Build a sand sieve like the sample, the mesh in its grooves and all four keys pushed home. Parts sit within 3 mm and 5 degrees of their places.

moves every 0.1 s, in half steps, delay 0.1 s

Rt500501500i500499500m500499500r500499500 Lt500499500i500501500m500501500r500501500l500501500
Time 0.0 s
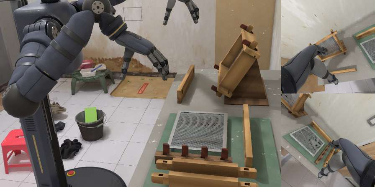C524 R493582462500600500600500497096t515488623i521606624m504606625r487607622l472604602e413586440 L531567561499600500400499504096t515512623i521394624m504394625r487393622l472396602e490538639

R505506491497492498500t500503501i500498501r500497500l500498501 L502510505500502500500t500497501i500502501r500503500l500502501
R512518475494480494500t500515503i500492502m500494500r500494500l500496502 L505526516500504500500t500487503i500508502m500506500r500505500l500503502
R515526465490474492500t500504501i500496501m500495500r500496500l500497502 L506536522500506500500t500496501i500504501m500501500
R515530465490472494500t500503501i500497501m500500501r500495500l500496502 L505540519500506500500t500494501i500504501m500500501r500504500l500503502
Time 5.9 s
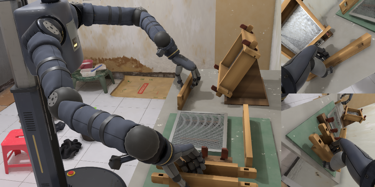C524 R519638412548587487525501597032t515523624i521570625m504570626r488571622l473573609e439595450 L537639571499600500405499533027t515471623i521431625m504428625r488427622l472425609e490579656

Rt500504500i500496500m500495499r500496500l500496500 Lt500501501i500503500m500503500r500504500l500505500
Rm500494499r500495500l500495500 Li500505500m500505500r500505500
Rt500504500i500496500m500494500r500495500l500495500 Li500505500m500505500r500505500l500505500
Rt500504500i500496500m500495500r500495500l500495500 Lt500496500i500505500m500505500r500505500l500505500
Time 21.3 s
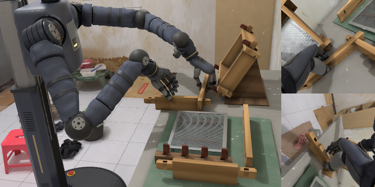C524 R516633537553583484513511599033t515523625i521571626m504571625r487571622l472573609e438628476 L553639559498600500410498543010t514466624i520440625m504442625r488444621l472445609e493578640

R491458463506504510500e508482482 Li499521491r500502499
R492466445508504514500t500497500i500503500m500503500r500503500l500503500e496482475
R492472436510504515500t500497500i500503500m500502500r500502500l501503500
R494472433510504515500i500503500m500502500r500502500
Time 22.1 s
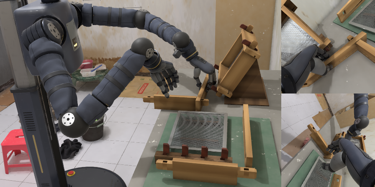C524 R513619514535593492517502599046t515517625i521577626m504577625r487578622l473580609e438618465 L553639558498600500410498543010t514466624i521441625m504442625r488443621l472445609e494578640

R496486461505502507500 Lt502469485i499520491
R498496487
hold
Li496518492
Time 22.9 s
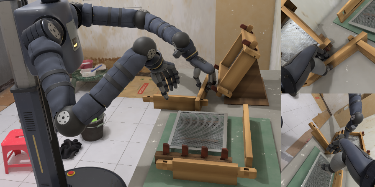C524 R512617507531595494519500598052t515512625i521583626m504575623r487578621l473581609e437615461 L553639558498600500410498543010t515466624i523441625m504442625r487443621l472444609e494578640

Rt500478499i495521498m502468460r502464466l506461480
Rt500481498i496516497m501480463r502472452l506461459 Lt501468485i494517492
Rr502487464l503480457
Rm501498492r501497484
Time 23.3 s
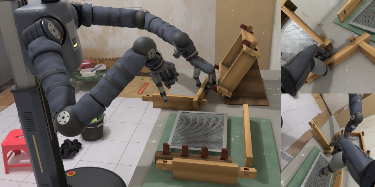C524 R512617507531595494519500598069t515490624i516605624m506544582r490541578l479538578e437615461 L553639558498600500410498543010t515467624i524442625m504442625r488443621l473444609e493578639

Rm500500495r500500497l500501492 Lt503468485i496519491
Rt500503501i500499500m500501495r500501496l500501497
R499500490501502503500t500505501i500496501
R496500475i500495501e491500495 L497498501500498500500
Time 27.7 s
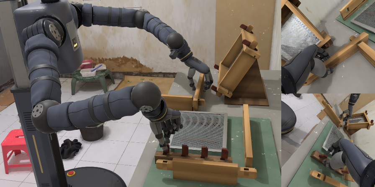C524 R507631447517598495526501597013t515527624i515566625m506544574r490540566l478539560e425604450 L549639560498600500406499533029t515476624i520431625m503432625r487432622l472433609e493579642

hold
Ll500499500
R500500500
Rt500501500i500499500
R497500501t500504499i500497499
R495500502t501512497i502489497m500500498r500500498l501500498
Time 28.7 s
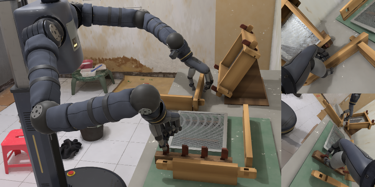C524 R506632447516599495526501597000t516537622i516557624m506544572r490540564l479539558e425605450 L549639560498600500406499533030t515476624i520431625m504431625r487430622l472428609e493579642

Rt500492502i499507502m500500503r500500502l500500502
Rt500505499i501494498m500500502r500500502l500500502
Rt502519493i504481492m500500499r500501499l500501500
Rt504530486i506471485m500500497r500500497l501501497
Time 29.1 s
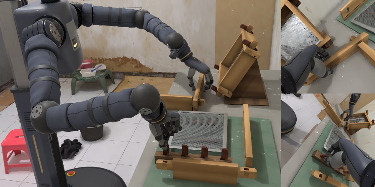C524 R506632447516599495526501597000t516538622i517557624m506544573r490540565l478539558e425605450 L549639560498600500406499533030t515476624i520431625m504431625r487430622l472428609e493579642

Rt503526487i502471484m500500497r500500497
Rt503526487i498471484m500500497r500500497l501501498
Rt507526487m500500497r500500497l500500498
Rt508527486i505472485m500500497l500500498
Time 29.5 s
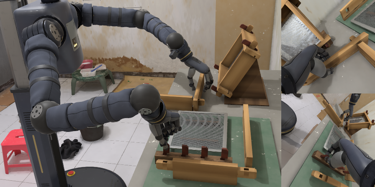C524 R506632447516599495526500597000t513540622i517556624m506544569r490540561l479541555e425605450 L549639560498600500406499533030t515476624i520431625m504431625r487430622l472428609e493579642

Rm500500497r500501497l500500498
hold
R501492498m500500497l500501498
R501482498t508527486r499501499
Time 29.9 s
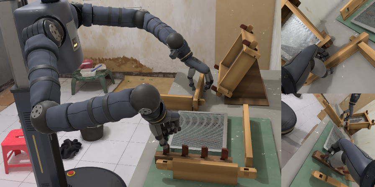C524 R506631447516599495526501597000t514540622i517556624m506544565r491541557l479541552e425604450 L549639560498600500406499533030t515476624i520431625m504431625r487430622l472428609e493579642

R501474498
R500474500m500501499r499501499
R500474500
R500476500
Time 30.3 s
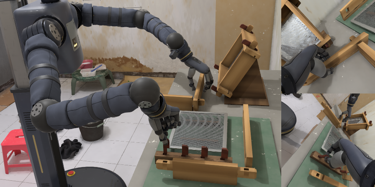C524 R506627447516599495526501597000t514540622i517556624m506545563r490542556l478541551e425603449 L549639560498600500406499533030t515476624i520431625m504431625r487430622l472428609e493579642

R500476500
R500474500t509528486r500501499
R502480501
hold
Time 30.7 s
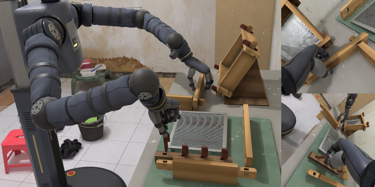C524 R506621447517598495526501597000t514540622i517556624m506545563r490543556l478542551e426601448 L549639560498600500406499533030t515476624i520431625m504431625r487430622l472428609e493579642

R499500502
hold
hold
R511490517
R529476543
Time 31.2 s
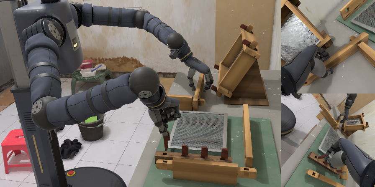C524 R506621447517598495526501597000t514540622i517556624m506545563r490543556l478542551e426601448 L549639560498600500406499533030t515476624i520431625m504431625r487430622l472428609e493579642

R538470560499500497500t510528485
R539476562
R536484563
R537492566
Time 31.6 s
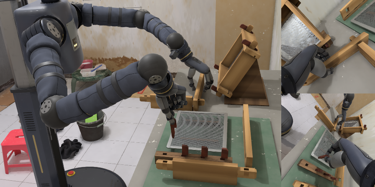C524 R513616458517598495526501597000t514540622i517556624m506545563r490543556l478542551e433601450 L549639560498600500406499533030t515476624i520431625m504431625r487430622l472428609e493579642

R536496568
R534498567
R534500567499500497500
R536500568
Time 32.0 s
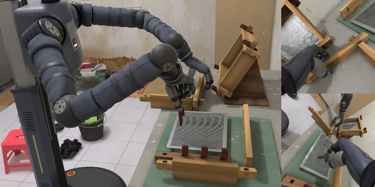C524 R521615472517598494526501597000t514540622i517556624m506545563r490543556l478542551e441604455 L549639560498600500406499533030t515476624i520431625m504431625r487430622l472428609e493579642

R537500569501502498500
R539498570
R539500570
R538502567t511528485
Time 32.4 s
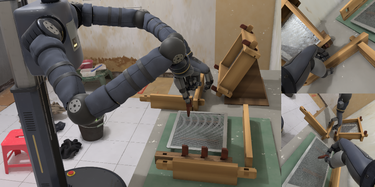C524 R528615487518598494527501596000t514540622i517556624m506545563r490543556l478542551e449606461 L549639560498600500406499533030t515476624i520431625m504431625r487430622l472428609e493579642

R536502568
R535500569499500497500
R536502570
R537502569
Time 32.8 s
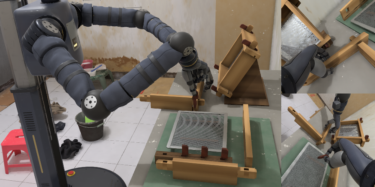C524 R536615502519598494527501596000t518540622i517556624m506545563r490543556l478542551e458606469 L549639560498600500406499533030t515476624i520431625m504431625r487430622l472428609e493579642

R535502569t501526486i506473485
R530504574t491519491i506474485
R523508574t486511495i504482489
R517510573501502498500t489505499i501492496
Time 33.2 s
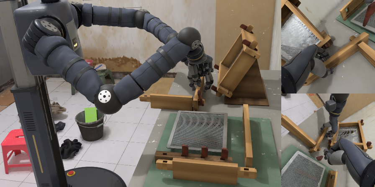C524 R544616520519598494527501596000t530560612i520538615m507545563r490543556l478542551e467607480 L549639560498600500406499533030t515476624i520431625m504431625r487430622l472428609e493579642

R509508553i502492496
R503504524t485480512i497516509m500499511r500497510l501498509
Ri497514508
Rt485481510i498510506
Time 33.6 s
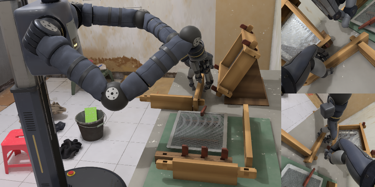C524 R546618529519598494528501596000t530559614i519542620m507544566r490542558l479541553e469607484 L549639560498600500406499533030t515476624i520431625m504431625r487430622l472428609e493579642

Rt487488506i499503503
Rt487490505
Rt488488504
Rt489492502i499499500m500500499r500500499l500500499
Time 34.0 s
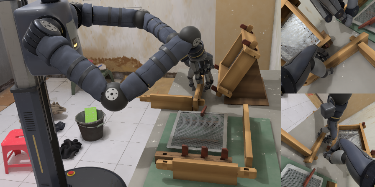C524 R546618529519598494528500596000t527551621i517550625m506544574r490540566l479539560e469608484 L549639560498600500406499533030t515476624i520431625m504431625r487430622l472428609e493579642

Ri499501500
Rt490494502i499500500l500500498
Rt490494501i498500500m500500498r500501498l500500498
Rm500500497r500500497l500500497
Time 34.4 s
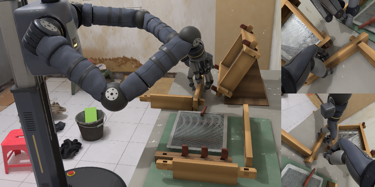C524 R546618529519598494528500596000t527551620i517549625m507544573r490540565l479539558e469608484 L549639560498600500406499533030t515476624i520431625m504431625r487430622l472428609e493579642

Rt491494501m500500497r500500497
Ri498501500m500500497r500501498
Rt491494501l501501499
Rt497493502i497502500r500501499
R485502506499500497500t497491502i497505501m500500501r500500501
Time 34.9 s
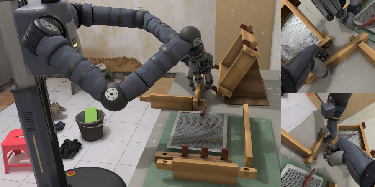C524 R546618529519598494528500596000t528549618i517547624m507544568r490541561l479540556e469608484 L549639560498600500406499533030t515476624i520431625m504431625r487430622l472428609e493579642

R464504515t496488503i495510503m500500503r500500502l500500502
R451504519498500495500t495479503i494520504m500500505
R445504517498500495500t493488502i496512502m500500505r500500502
R445504517500500496500t493488502i497512501r500500502l500500502
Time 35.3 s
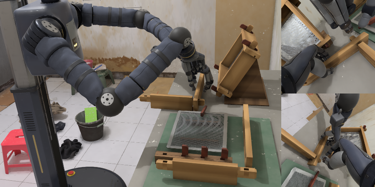C524 R538618532523597493528500596004t524533621i515561628m507544572r490541563l479540557e465611482 L549639560498600500406499533030t515476624i520431625m504431625r487430622l472428609e493579642

R447504517500500496500t494496501i498504499r500500502
R449506518498500495500t497493501i499506499
R450512516t498499501i499501499r500499501l500499501
R453518515499498497500t498495501i499506500r500499501
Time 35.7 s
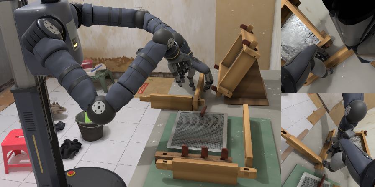C524 R527620535527596492528500596016t518525623i514569627m507544575r490541565l478540559e458616478 L549639560498600500406499533030t515476624i520431625m504431625r487430622l472428609e493579642

R455524516497498496500t498501501i499500500
R455524516498500495500t499497500i499503499
R452522517t499502500i499498499
R451520519499500497500t500498500i499502500
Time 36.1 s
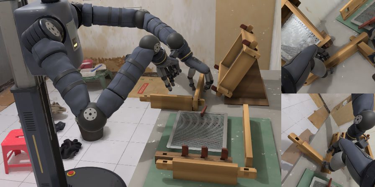C524 R517624538530595492527500596019t516523624i514571627m507544575r490540566l478539560e450620476 L549639560498600500406499533030t515476624i520431625m504431625r487430622l472428609e493579642

R453520520497500496500t500500501i499501500
R464530515497500496500t500499500i499502500e465522501
R481542505t500501500i500499500
R495550502i499500500
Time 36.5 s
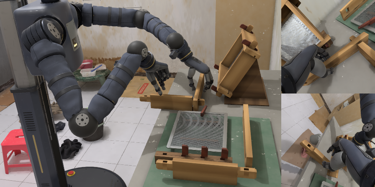C524 R508632542532594490527500596020t515523624i514572627m507544575r490540566l478539560e441626475 L549639560498600500406499533030t515476624i520431625m504431625r487430622l472428609e493579642

R500554500
R502538501
R500516500
R500502500501500498500
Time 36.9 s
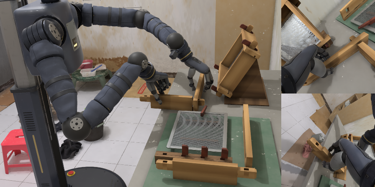C524 R508639542532594490527500596019t516523624i514572627m507544575r490540566l478539560e437628475 L549639560498600500406499533030t515476624i520431625m504431625r487430622l472428609e493579642

hold
Ri499496500
Rt500501500i500494499
R500498496t499503500i499497500
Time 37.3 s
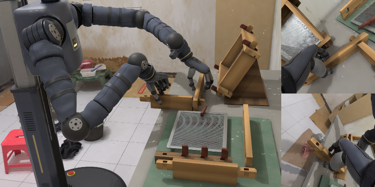C524 R508639542533594491527500596018t516524624i514570627m507544575r490540566l478539560e436628475 L549639560498600500406499533030t515476624i520431625m504431625r487430622l472428609e493579642

Rt499504500
hold
Rt500501500i499501500
hold
Ri499495500
Rt500504500i500488500
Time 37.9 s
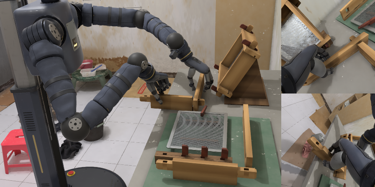C524 R508639541533594491527500596014t515527624i514569627m507544575r490540566l478539560e436627474 L549639560498600500406499533030t515476624i520431625m504431625r487430622l472428609e493579642

Ri500488499
Rt500504500i501488498
Rt500503500i500494498
Rt501504499i501492498m500500499
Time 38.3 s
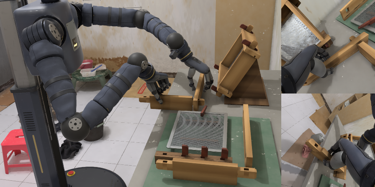C524 R508639541533594491527500596006t515529625i516557627m507544575r490540566l478539560e436627474 L549639560498600500406499533030t515476624i520431625m504431625r487430622l472428609e493579642

Rt501510497i501489497m500500497r500500498l501500498
Rt502513496i502487496r500500497
Rm500500497r500500497l501501497
Rt501511497m500500497r500500497
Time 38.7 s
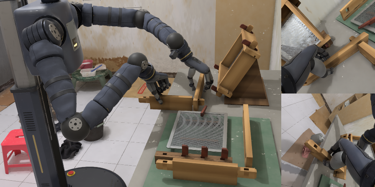C524 R508639541533594491527500596006t515528624i516554626m507544572r490540564l479539558e436627474 L549639560498600500406499533030t515476624i520431625m504431625r487430622l472428609e493579642

Rm500500497r500500497l501500498
Rm500500497r500500497l500500498
hold
Rm500500497r500501497l500500498
R498498499
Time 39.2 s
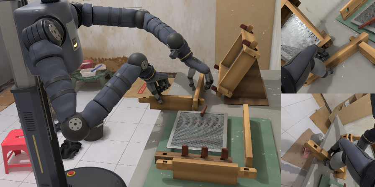C524 R508639541533594491527500596006t515528624i516554626m507544568r490540560l479540555e436628474 L549639560498600500406499533030t515476624i520431625m504431625r487430622l472428609e493579642

R497498496500498500500m500500497r500501497l500501498
R498500495
R499500493500498500500m500501498r500501498l500501498
R499500493500498500500
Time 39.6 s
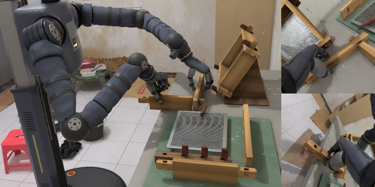C524 R508639540533594491526500596006t515528624i516554626m507544565r490541557l478541552e435627474 L549639560498600500406499533030t515476624i520431625m504431625r487430622l472428609e493579642

R499500493500498500500
R501500494500498500500t502512497i502489496m500500499r499501500l500501500
R504498497
R505498498
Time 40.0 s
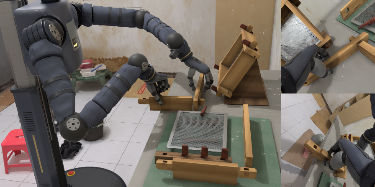C524 R508639539533594492525500597006t515528624i516554626m507545563r490542556l478541551e435626472 L549639560498600500406499533030t515476624i520431625m504431625r487430622l472428609e493579642

R505498498
R505498498
R505498498
R505500498
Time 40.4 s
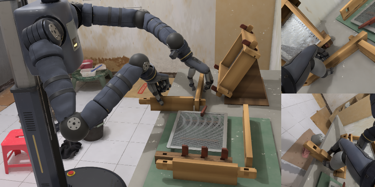C524 R509639539533594492525500597007t515526625i517552626m507545563r490543556l478542551e436626472 L549639560498600500406499533030t515476624i520431625m504431625r487430622l472428609e493579642

R503500499t502514497i501492498
hold
hold
hold
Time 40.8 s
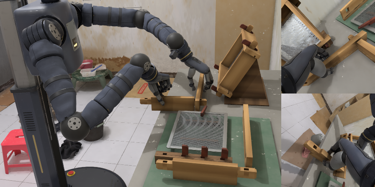C524 R510639538533594492525500597006t515528624i516554626m507545563r490543556l478542551e436626473 L549639560498600500406499533030t515476624i520431625m504431625r487430622l472428609e493579642

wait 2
R500500500
R503500499
R504500500
hold
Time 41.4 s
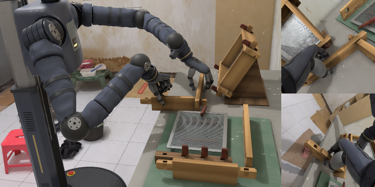C524 R510639538533594492525500597006t515529624i516555627m507545563r490543556l478542551e436626473 L549639560498600500406499533030t515476624i520431625m504431625r487430622l472428609e493579642

R502500501
R503500499
R504500500
R504500500
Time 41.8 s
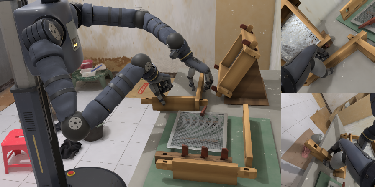C524 R511639538533594492525500597006t515529624i516555627m507545563r490543556l478542551e437626473 L549639560498600500406499533030t515476624i520431625m504431625r487430622l472428609e493579642

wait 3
Rt501506499i501494499
Rt500499500i500499500
Rt500498500i500501500
Rt500498500i499503500
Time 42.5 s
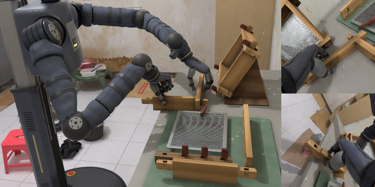C524 R511639538533594492525500597008t515527625i516555627m507545563r490543556l478542551e437626473 L549639560498600500406499533030t515476624i520431625m504431625r487430622l472428609e493579642

Rt500497500i499505500
Rt500494499i498515500m500499503r500499502l500499501
Rt500487499i498525498m500499507r500499504l501497503
Rt500491500i499520499m500499507l500499503
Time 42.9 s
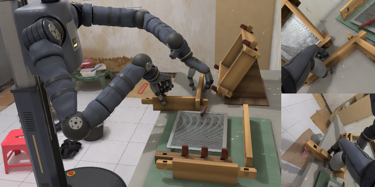C524 R511639538533594492525500597016t515522624i515563627m507544565r490542557l478541552e437626473 L549639560498600500406499533030t515476624i520431625m504431625r487430622l472428609e493579642

Rt500498500i500507498r500499506l501499505
Rt500504501i501498500m500500505l501499504
Rt500505500r500499505l501499504
Ri500498500r500500502
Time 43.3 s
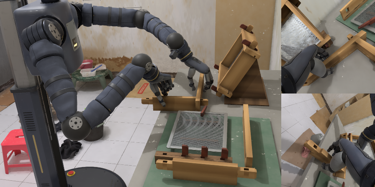C524 R511639538533594492525500597026t515518625i515575625m507543572r490540564l479539558e437626473 L549639560498600500406499533030t515476624i520431625m504431625r487430622l472428609e493579642

Rr500500502
Rl500500501
hold
R500486500 L500492500
R500464500 L502480501
R500448500 L502470501
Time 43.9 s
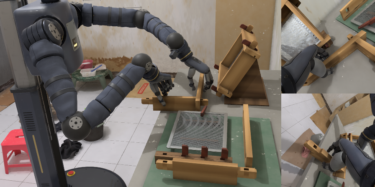C524 R511637538533594492525500597023t515520624i515573625m507544574r490540566l478539560e439625473 L549638560498600500406499533030t515476624i520431625m504431625r487430622l472428609e493577642

R498444499 L500470500
R501454494503506504500t500502500i500497500e520492504 L500470500
R509476487510518508500t500507499i501493499m500500498r500500498l501500498e510500508 L502468501
R514490483512526511500t500502500i500498500m499500500r500500499l501500500e500504504 L501470503
